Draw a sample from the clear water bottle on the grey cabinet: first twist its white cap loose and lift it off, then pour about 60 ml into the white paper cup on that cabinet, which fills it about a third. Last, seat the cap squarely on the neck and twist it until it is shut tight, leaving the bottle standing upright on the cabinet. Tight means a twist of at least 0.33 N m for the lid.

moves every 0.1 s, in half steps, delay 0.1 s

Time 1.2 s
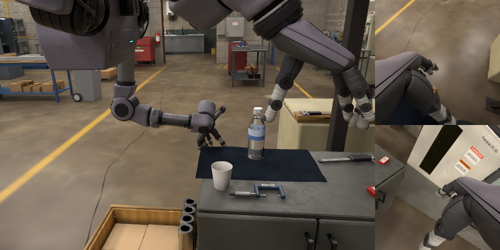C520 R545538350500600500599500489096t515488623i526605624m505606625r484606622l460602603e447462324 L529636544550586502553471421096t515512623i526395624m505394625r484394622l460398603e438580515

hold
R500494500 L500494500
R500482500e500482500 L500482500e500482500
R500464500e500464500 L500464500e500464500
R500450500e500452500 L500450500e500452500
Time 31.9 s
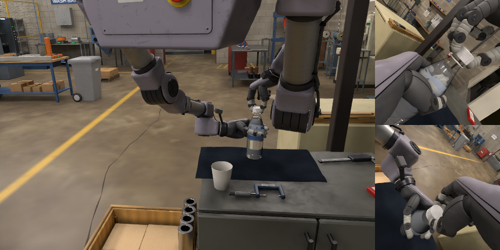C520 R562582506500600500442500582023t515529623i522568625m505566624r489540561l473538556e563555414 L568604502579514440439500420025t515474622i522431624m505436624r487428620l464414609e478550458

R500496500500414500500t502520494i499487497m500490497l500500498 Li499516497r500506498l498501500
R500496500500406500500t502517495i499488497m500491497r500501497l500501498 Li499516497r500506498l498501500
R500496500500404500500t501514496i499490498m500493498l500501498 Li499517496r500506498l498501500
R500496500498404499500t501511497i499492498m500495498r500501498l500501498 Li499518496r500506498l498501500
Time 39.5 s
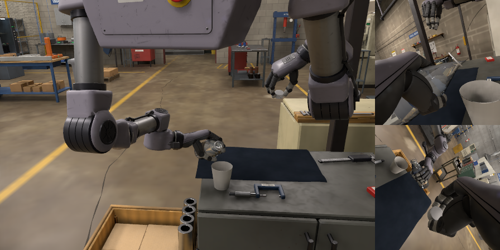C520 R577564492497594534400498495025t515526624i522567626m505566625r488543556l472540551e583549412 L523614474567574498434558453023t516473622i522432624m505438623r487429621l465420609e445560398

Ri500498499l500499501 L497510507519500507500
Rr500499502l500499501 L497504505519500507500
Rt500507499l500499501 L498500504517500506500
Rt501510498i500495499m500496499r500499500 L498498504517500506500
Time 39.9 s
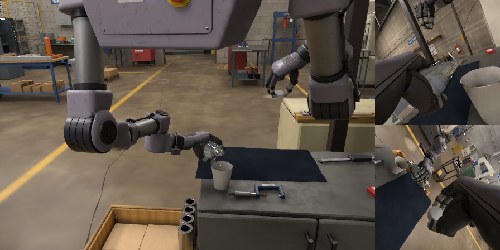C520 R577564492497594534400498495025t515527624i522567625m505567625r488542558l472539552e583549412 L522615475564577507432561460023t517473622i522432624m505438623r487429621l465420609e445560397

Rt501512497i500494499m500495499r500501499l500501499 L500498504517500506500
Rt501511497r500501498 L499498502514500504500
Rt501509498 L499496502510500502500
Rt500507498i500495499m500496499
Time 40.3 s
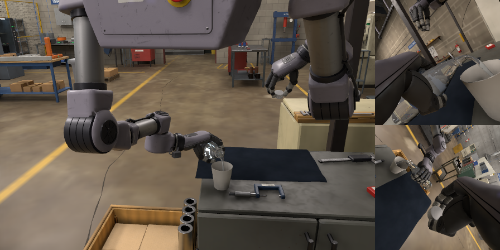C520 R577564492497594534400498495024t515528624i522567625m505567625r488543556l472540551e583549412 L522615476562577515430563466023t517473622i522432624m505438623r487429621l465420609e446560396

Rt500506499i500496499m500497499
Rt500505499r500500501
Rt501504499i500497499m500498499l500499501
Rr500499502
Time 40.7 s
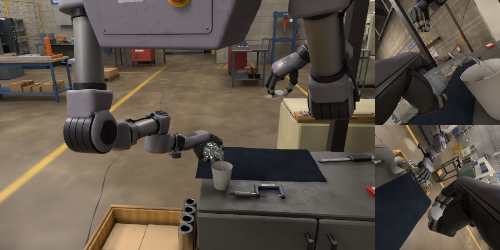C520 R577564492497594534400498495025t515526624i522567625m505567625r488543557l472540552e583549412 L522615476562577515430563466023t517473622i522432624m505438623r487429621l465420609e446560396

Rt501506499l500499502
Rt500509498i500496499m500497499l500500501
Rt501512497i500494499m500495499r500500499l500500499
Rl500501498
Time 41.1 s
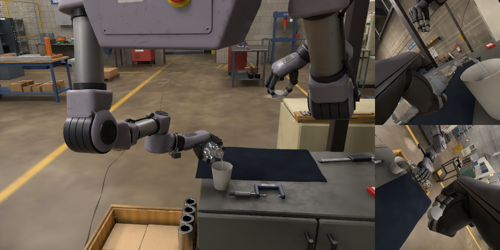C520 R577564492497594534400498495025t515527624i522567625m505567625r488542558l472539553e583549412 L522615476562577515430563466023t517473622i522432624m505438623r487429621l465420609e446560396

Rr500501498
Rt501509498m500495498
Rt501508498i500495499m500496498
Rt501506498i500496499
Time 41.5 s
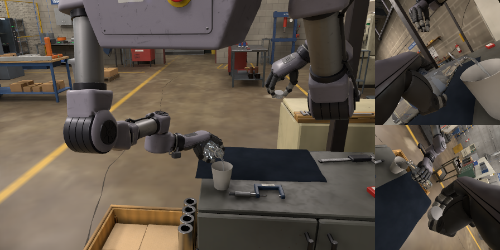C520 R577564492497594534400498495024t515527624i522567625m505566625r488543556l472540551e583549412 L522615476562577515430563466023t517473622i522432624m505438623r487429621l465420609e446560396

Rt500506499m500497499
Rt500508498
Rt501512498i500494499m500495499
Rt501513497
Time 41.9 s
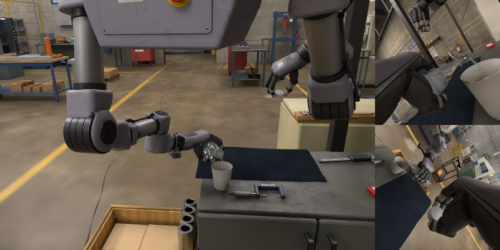C520 R577564492497594534400498495025t515527624i522567625m505566625r488543556l472540551e583549412 L522615476562577515430563466023t517473622i522432624m505438623r487429621l465420609e446560396

hold
Rt501509498i500495499m500495498
Rt501507499
Rt501505499i500496499m500497499
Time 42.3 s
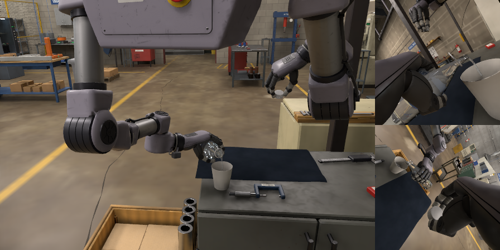C520 R577564492497594534400498495025t515527624i522567626m505566625r488543556l472540551e583549412 L522615476562577515430563466023t517473622i522432624m505438623r487429621l465420609e446560396

Rt501504499i500498499m500498499r500499502l500499501
Rt500503499r500499503l500499502
Rm500499500r500499503l500499503
Rt500506499m500498500r500499503
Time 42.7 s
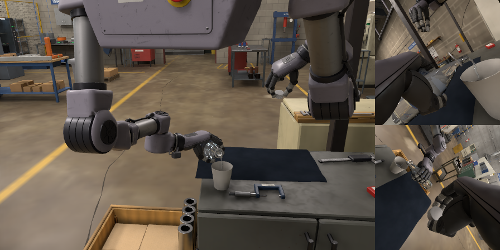C520 R577564492497594534400498495026t515526624i522567625m505566625r488542559l473539553e583549412 L522615476562577515430563466023t517473622i522432624m505438623r487429621l465420609e446560396

Rt501511498i500496500m500496499r500500501l500500501
Rt501513497i500494499m500494498r500501498l500500499
Rt501510498l500501498
Rt501507498i500495499m500496498r500501497 L499496502504500502500
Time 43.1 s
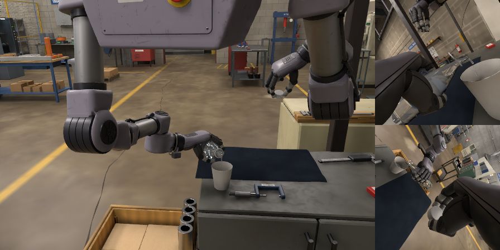C520 R577564492497594534400498495024t515527624i522567626m505567626r488542558l472539553e583549412 L522615476562577515430563466023t517473622i522432624m505438623r487429621l465420609e446560396

Rt501505499i500497499m500497499 L499494502507500503500
Rt500504499m500498499r500499500 L499494502507500503500
Rt500504499i500498499r500499502l500499501
Rt500505499
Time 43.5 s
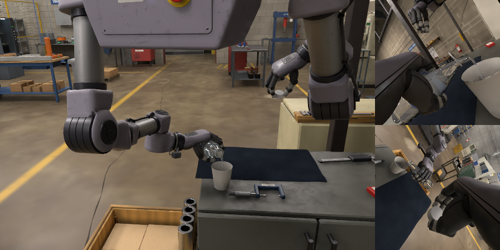C520 R577564492497594534400498495025t515526624i522567625m505567625r488542557l472540552e583549412 L522615477561577517429563468023t517473622i522431624m505438623r487429621l465420609e446559395

Rt501508498i500496499m500497499
Rt501512497i500495499m500495498r500500499l500500499
Rt501513497i500494499m500494498r500501498l500501499
Rt501513497i500493499l500501498
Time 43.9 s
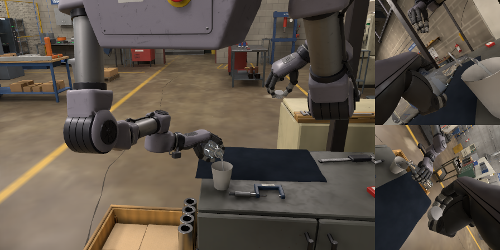C520 R577564492497594534400498495024t515527624i522567625m505566625r488542558l472539552e583549412 L522615477561577517429563468023t517473622i522431624m505438623r487429621l465420609e446559395

hold
Rt501512497r500500499
Rt501510498i500494499m500495499
Rt501508498i500495499m500496499
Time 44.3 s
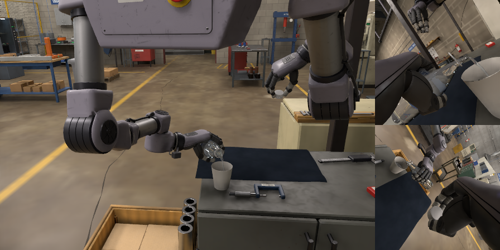C520 R577564492497594534400498495024t515527624i522567626m505567625r488543556l472540551e583549412 L522615477561577517429563468023t517473622i522431624m505438623r487429621l465420609e446559395

Rt500506499i500496499
Rt500505499i500497499m500497499r500500501l500500501
Rt500503499i500498499m500498499r500500502
Rr500499503l500499502
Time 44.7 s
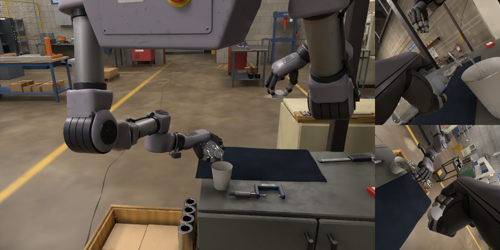C520 R577564492497594534400498495025t515526624i522567625m505566625r488542557l472540552e583549412 L522615477561577517429563468023t517473622i522431624m505438623r487429621l465420609e446559395

Rr500499503l500499503
Rt501508498i500497499m500497499
Rt501513497i500494499m500495498r500501500l500500501
Rt502516496i500492499m500493498r500501498l500501498
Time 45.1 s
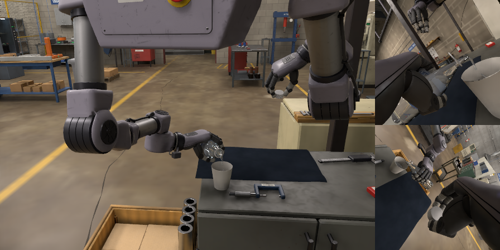C520 R577564492497594534400498495025t515527624i522567625m505566625r488542560l473539555e583549412 L522615477561577517429563468023t517473622i522431624m505438623r487429621l465420609e446559395

Rt502517495i500492498m500492497
Rt501516496r500500498 L500498500498500499500
Rt501513497i500493498m500493498r500500498l500500498 L501500498492500498500
Rt501511497m500494498 L500500496482500496500
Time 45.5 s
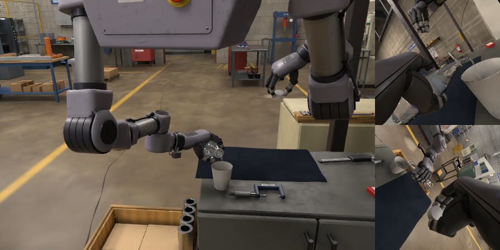C520 R577564492497594534400498495024t515528624i522567625m505566625r488542557l472540552e583549412 L522615476562577515430563466023t517473622i522431624m505438623r487429621l465420609e446560396

Rt501510498i500494499 L501498494473500492500
Rt501509498i500495499m500496498 L501490494468500492500
Rt501508498m500496499 L503478493465500490500
Rt501508498i500496499m500497499 L503468493463500489500
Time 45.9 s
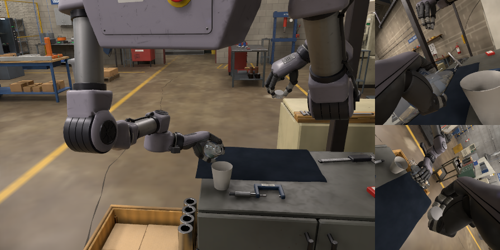C520 R577564492497594534400498495025t515527624i522567625m505566625r488542556l472540551e583549412 L523613474567575498434558453023t517473622i522432624m505438623r487429621l465420609e445560397

Rt501507498i500497499 L502464492463500489500
Rt501507499 L501460494465500490500
Rt501508498i500496499l500500501 L502458496465500490500
Rt501511498i500494499m500495499 L500458500465502490500
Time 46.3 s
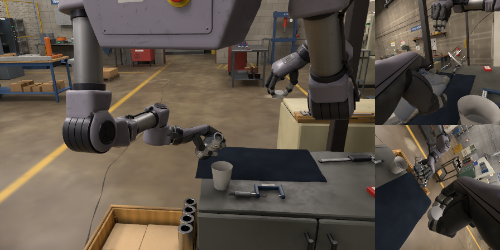C520 R577564492497594534400498495025t515527624i522567625m505566625r488542556l472540551e583549412 L523605472572566479438548438023t517473622i522432624m505438623r487429621l465420609e444560398

Rt501512497m500495498 L499456502463502489500
Rt501511497l500501499 L500456500462500491500
Rt501509498i500495499m500495498 L501460498464500492500
Rt500507499m500496499 L501464498465500490500
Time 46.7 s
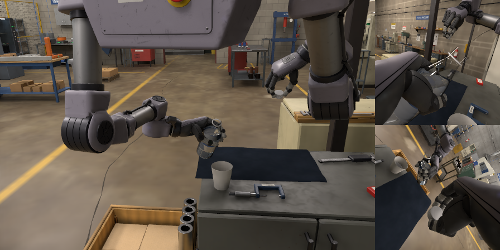C520 R577564492497594534400498495024t515527624i522567626m505566625r488542556l472541551e583549412 L523596471576553462441534427023t517473622i522432624m505438623r487429621l465420609e443561400

Ri500496499 L501466498463500489500
Rt500507499m500497499l500499501 L508470502465500490500
Rt501506498i500497499r500500501 L519474511468500492500
Rt501504499i500498500m500498500r500500502l500499502 L541484530475500493500
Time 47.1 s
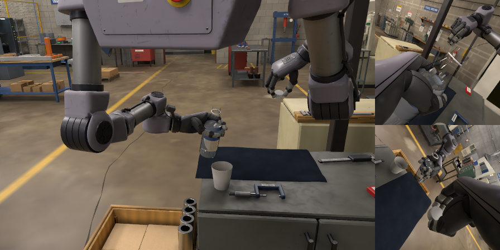C520 R577564492497594534400498495025t515527624i522567625m505566625r488542556l472540551e583549412 L525590471580536451443518420023t516473622i522432624m505438623r487429621l465420609e443561403

Rt501503500r500499503l500499502 L566492548480502495500
Rt500506499m500498499r500499503l500499502 L583498563486504496500
Ri500497499m500497499r500499501 L590498568486504496500
Rt500505499m500498499 L589500570487502499500
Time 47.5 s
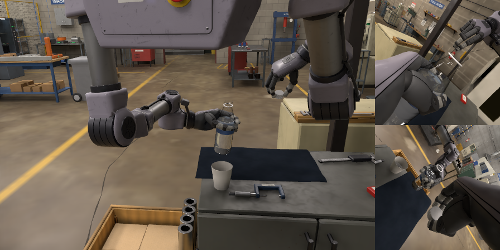C520 R577564492497594534400498495025t515526624i522567626m505567625r488541559l473539554e583549412 L541589482580525445441510420023t516473622i522432624m505438623r487429621l465420609e457563416

Rt500503499i500498499r500500501l500500501 L588500567487502499500
Rt500502499m500499499 L590500568487502499500
Ri500499500r500500502l500500502 L588502567487502499500
R496502503498498499500t501506499i500498500m500498500 L578512561489500499500
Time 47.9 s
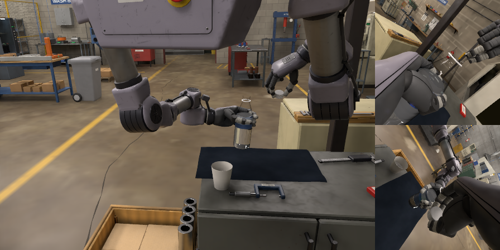C520 R577564492497594534400498495026t515526624i522567625m505567625r488541560l473539555e583549412 L559589496579517441439503421023t516473622i522432624m505438623r487429621l465420609e471560436

R491504509494498499500t501511498i500496499m500496499r500500499l500500499 L557526544491500500500
R480512519487496499500t502516496i500492498m500493498r500500498 L532542526
R471520533481494498500t501513496r500501497l500501498 L512554512
R463526542477494498500t501510498i500494499m500494498r500501497l500501498 L499556502
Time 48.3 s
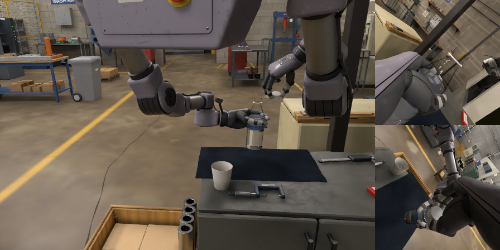C520 R573567495497596526400499493024t515528624i522567625m505567625r488542559l473539554e579547419 L568596502578513440439500421023t516473621i522432624m505438623r487429621l465420609e477554451

R458528547473492496500t501508498m500495498l500501498 L497548501
R458528547473492496500t501508498i500495499r500501498l500501498 L499530502
R460526543474492494500t501507499i500496499m500497499 L501516503
R469522534478494494500t500506499i500497499 L500508500
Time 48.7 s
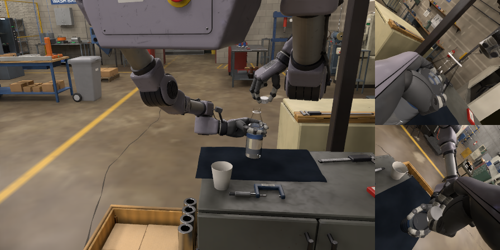C520 R565573504499600507401500487025t515527624i522567626m505566625r488543556l472540551e572539433 L568604502579514440439500420023t516473621i522432624m505438623r487429621l465420609e478551458

R477514525486496498500t500505499m500498499r500499501l500499501
R490508513494498499500i500498500r500499502
Rt500505499l500499502 L500502500
Rt501506499r500500502
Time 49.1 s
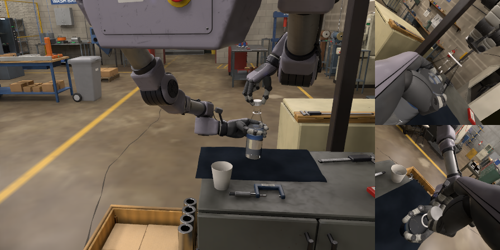C520 R562575507500600500401500485025t515526624i522567626m505567625r488542558l472539553e571534438 L568604502579514440439500420023t516473621i522432624m505438623r487429621l465420609e478551458

Ri500497499
Rt500504499
R500500500500498500500m500498500r500499501
R499502502496494503500
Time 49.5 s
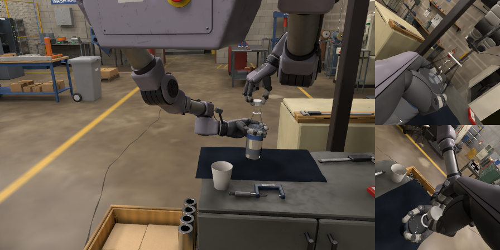C520 R562575507500600500401500484026t515526624i522567625m505567625r488542559l472539553e571535438 L568604502579515440439500420023t516473621i522432624m505438623r487430621l465420609e478551458

R501504503494486504500t501508498m500497499
R504506506491480505500t501509498i500496499r500501499l500500499
R504508506490480507500m500496498r500501498
R504508506491480505500t501509498i500495499m500495499r500501497l500501498
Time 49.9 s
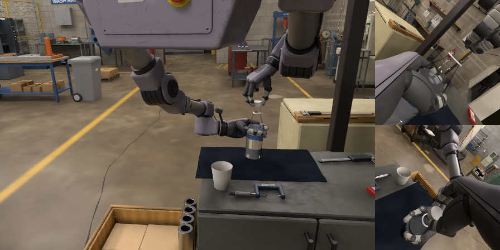C520 R562577508497600494404495473025t515527624i522567625m505567625r488542559l472539553e573526444 L568604502579515440439500420023t516473621i522432624m505438623r487430621l465420609e478551458

R504510502494486504500t501510498
R502512501t501511498i500494499
R501516498500498500500t501510498m500495498
R500518500t501508498i500495499r500501499
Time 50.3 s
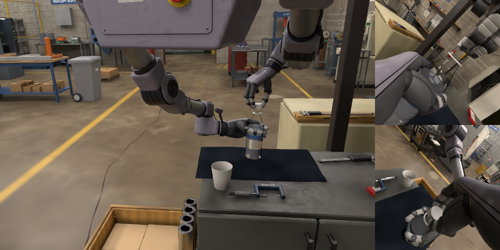C520 R563579508496599491406493467024t515527624i522567626m505567626r488542557l472540551e575520448 L568604502579515440439500420023t516473621i522432624m505438623r487430621l465420609e478551458

R500516500t501506499i500497499m500497499
R499512502t500504499m500498499r500500501l500499501
R500508500500514500500t500503499i500498499r500498503l500499502
R500504500500534500500i500498500m500499500r500498504l500499503
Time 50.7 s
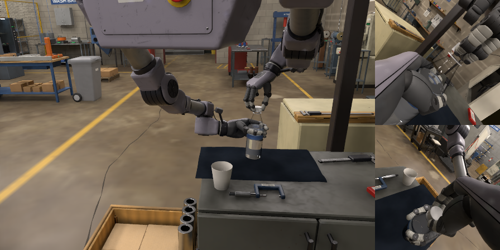C520 R562582508495600491405493469026t515526624i522567625m505566625r488542557l472539552e575520448 L568604502579515440439500420023t517472621i522431624m505438623r487430621l465420609e478551458

R501504498498560499500t501506499m500498500
R499504497498582499500t501510498i500495499m500496499r500500501l500500501
R500504496496596498500t501513497i500493498m500493498r500501498l500500499 Lt502468489i498521495m500507498r500504500l501505501
R500504496497598496500t501511498m500494498l500501498
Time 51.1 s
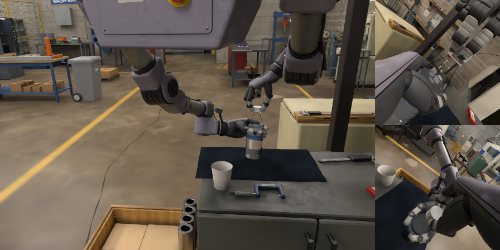C520 R563582508492599493402494521024t515527624i522567625m505566625r488542559l473539554e573538434 L568604502579514440439500421023t516472621i522431624m505438623r487430621l465420609e478551458

R499502497499598497500t501509498i500495499m500495498r500501497
R498502495498598499500t501508498i500496499l500501498 Lt502468488i498522494r500505499l501503500
R498504495498598499500t501507498m500497499
R499504497498598499500i500497499
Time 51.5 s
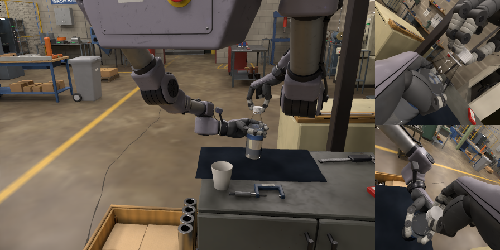C520 R562582507491600497439497579025t515527624i522567625m505566625r488543556l472540552e567552417 L568604502578515440439500421023t516473621i522431624m505438624r487430621l465420609e478551458

R498502499499588497500 Ll501504501
R499502497499570497500t502511497i500495499m500495498
R498502499500546500500t502515497i500493499m500493498
R501502498500522500500t502516496i500492498
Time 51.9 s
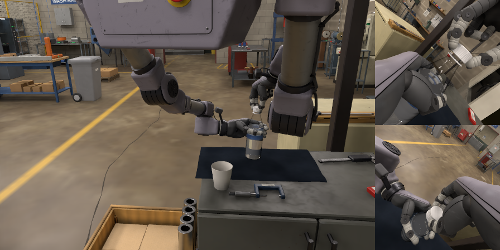C520 R562582507491600501485498599024t515527624i522567625m505566625r488543556l472540551e558558409 L568604502579515440439500421023t516473621i522431624m505438624r487430621l465420609e478551458

Ll501503500
R498502499t502513497
Rt502510498i500495499m500495498
Rt502509498
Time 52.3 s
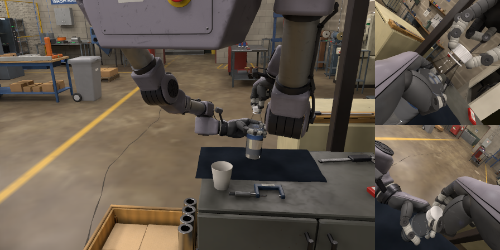C520 R562582507491600501487498599024t515527624i522567625m505566625r488543556l472540551e557558408 L568604502579515440439500421023t516473621i522432624m505438624r487430621l465420609e478551458

Rt502508498i500496499
Rt501504499i500498499m500498499
R500502500500498500500t499500500i500499500m500500501
Ri500501500m500501500
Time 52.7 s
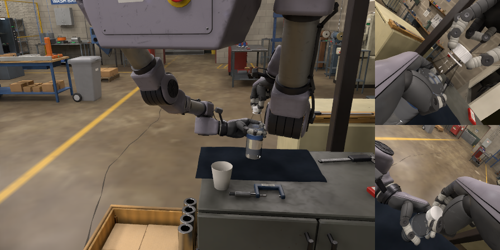C520 R562582507491600501487498599026t515526624i522567625m505567625r488543556l472540551e557558408 L568604502579515440439501421023t516473621i522432624m505438624r487430621l465419609e478551458

Rt500499500m500501500
R498502499500486500500i500501500m500501500
R500502500500462500500t500498500i500502500m500502500
R500500500500434500500t500495500i501506500m500507500r500500501l500500501
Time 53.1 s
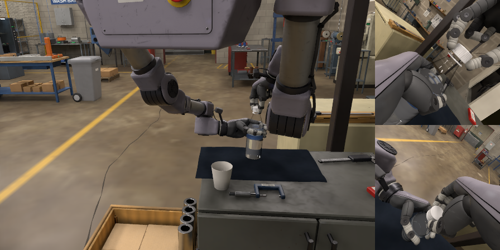C520 R562583507491600500475498597029t515525624i522569625m505568625r488543556l472540551e559557410 L568604502579515440439501420023t516473621i522432624m505438624r487430621l465419609e478551458

R501500503503410499500t500493500i501507500m500510500r500498505l500499504
R501500503503396499500t500494500m500507500r500499505l501498505
R501498503504390500500m500502500r500499505l501498506
R499498502504390500500i500501500r500499505
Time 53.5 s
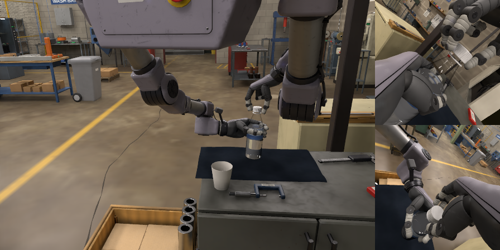C520 R562583507494600496419497558043t515518624i523576625m505577625r489541561l473538557e569548422 L568604502579515440439501420023t516473621i522432624m505438624r487430621l465419609e478551458

R499498502504390500500
R499500502504392500500l500500501
R499498502504390500500r500500501l500500501
R500498500504402502500t500504500i500496500m500496500r500500501
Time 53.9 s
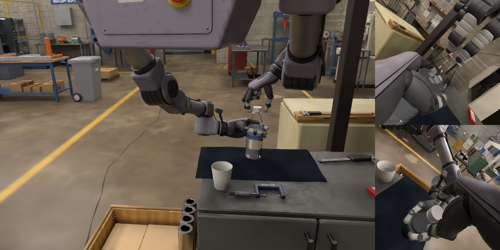C520 R562583508497600497401496483043t515518624i523576625m505576625r489540565l473538559e573531441 L568604502579515440439500420023t516473621i522432624m505438624r487430621l465419609e478551458

R500498500504424502500t500505500i500495500m500495500
R499498497502450501500i500495500m500495500
R498498499t500504500i500495500m500495500
Rt500503500i500495500m500495500
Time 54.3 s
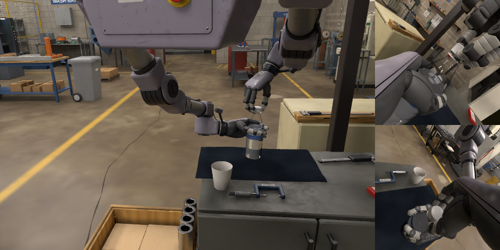C520 R562582508497600497415496447033t515522624i523570625m505570625r489540566l473538559e574517450 L568604502579515440439500420023t516473621i522432624m505438624r487430621l465419609e478551458

Rt500504500
Rt500501500i500499500m500499500
Rt501509498i500495499m500496498r500500499l500500499
Rt502519494i499490497m500490496r500500497l500500497
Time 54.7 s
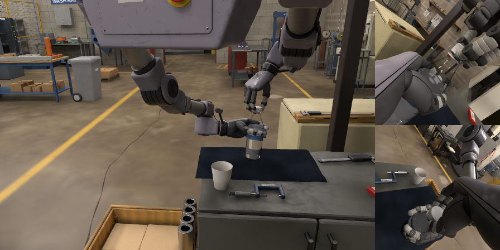C520 R562583508497600497415496448027t515525624i522567625m505567625r489540566l473538559e574517450 L568604502579515440439500420023t516473621i522432624m505438624r487430621l465419609e478551458

Rt502525492i499487496m500488495
R499500502500514500500t502522493r500500497
R499500502501536498500m500489496r500500497l500500498
R500502500499562497500t502520494m500490497l500500498
